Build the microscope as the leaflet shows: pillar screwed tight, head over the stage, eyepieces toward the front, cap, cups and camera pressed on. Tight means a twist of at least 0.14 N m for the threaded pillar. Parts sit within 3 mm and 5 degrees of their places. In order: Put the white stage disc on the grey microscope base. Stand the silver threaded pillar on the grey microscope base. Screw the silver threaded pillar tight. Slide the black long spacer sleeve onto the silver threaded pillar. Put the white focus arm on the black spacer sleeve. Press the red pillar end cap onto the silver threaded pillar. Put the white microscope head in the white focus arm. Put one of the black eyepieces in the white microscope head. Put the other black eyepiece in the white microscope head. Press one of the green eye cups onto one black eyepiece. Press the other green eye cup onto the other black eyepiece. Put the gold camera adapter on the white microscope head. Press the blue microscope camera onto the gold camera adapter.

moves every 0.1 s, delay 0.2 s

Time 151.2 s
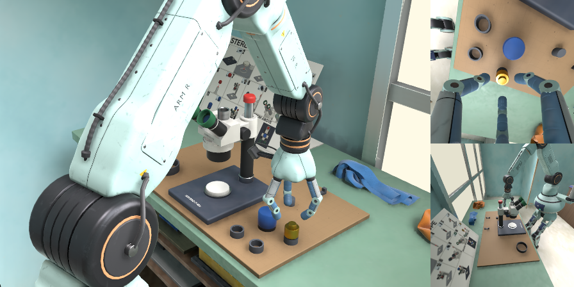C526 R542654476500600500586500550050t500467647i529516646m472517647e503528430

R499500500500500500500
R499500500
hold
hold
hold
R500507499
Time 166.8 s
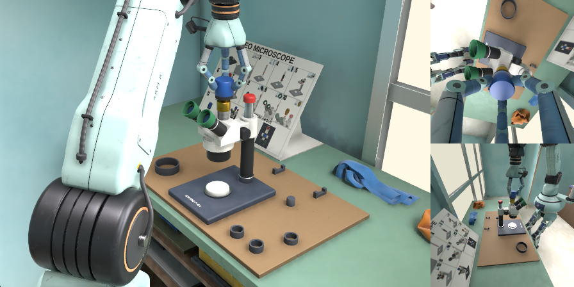C526 R505598521501600502588498547037t500473645i523514645m478513645e482524437

R500504500
R500504500
hold
hold
R500500500
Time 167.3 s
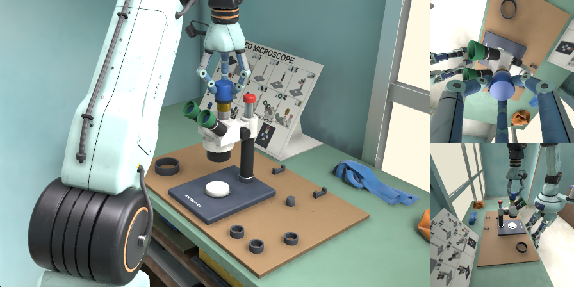C526 R505600521501600502588498547037t500473645i523514645m478513645e482524437

R500497500
R500497500
hold
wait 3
R500493499
R500489499
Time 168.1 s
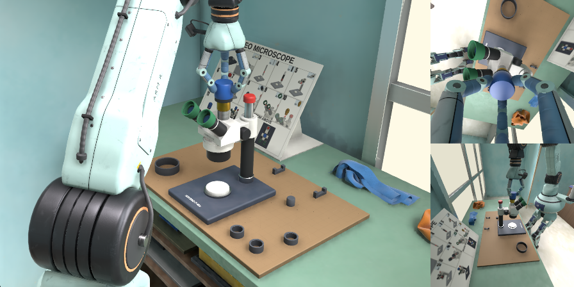C526 R505599521501600502588498547037t500473645i523514645m478513645e482524437

R500492499
R500497500
hold
hold
hold
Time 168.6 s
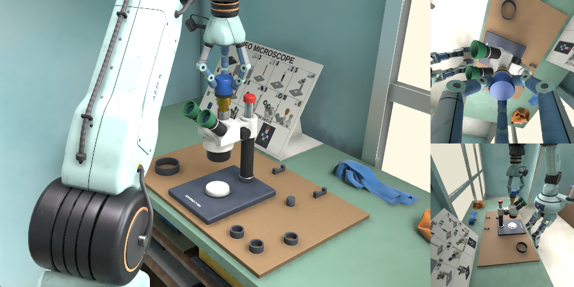C526 R505596521501600502588498547037t500473645i523514645m478513645e482524436

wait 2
R500501500499500500500
R500503501
R500505501
R500506500
R499507500
R499507501
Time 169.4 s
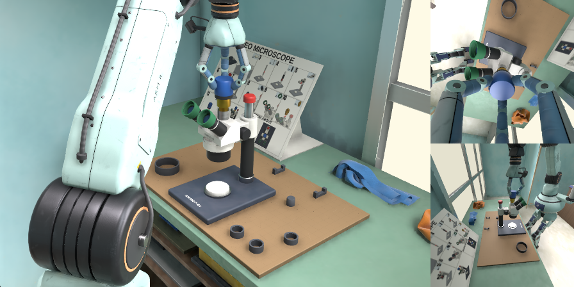C526 R505598521501600501588499547037t500473645i523514645m478513645e482525437

R499505501
R500504501
hold
hold
R500500501
R500496500
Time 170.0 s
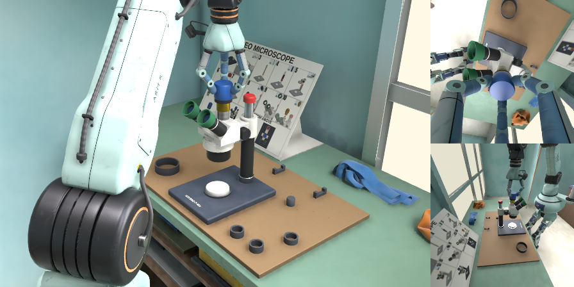C526 R504600521501600501588499547037t500473645i522514645m478513645e482525438

R499496500
hold
R500498500
hold
hold
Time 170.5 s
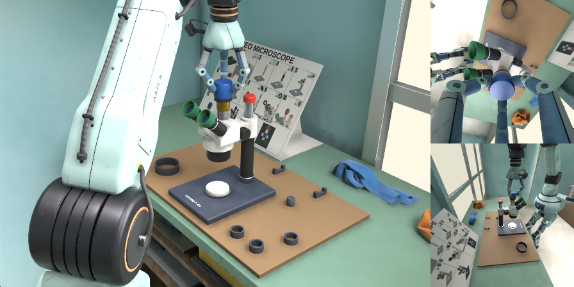C526 R504599521501600501588499547037t500473645i523514645m478513645e482525438

hold
R500502500
R500503500
R500503500i472482482m529484482
Rt500518493i478486488m523487488
Rt500506498i492495497m508495497
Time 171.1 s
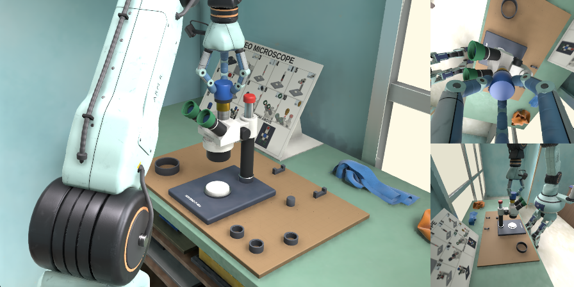C526 R504599521501600501588499547037t500473645i523513645m478513645e482525438

Rt500499500i501501500m499500500
R499499500t500497500i502502500m497501500
R500498500t500496500i504502500m496502500
R500492500t500486500i513507500m487508500
R500483500t500488501i512506501m488507501
R500472500
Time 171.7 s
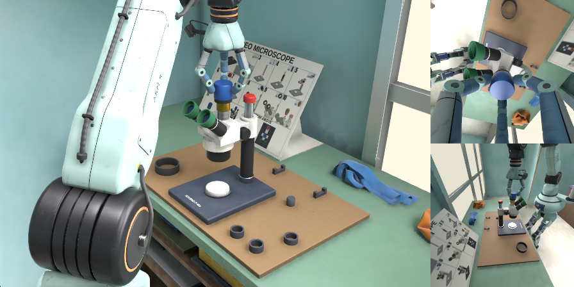C526 R504599521501600501588499547046t500468646i527516646m473515646e482525437

R500465500
R500466500
R500473500
R500485499
R500495499
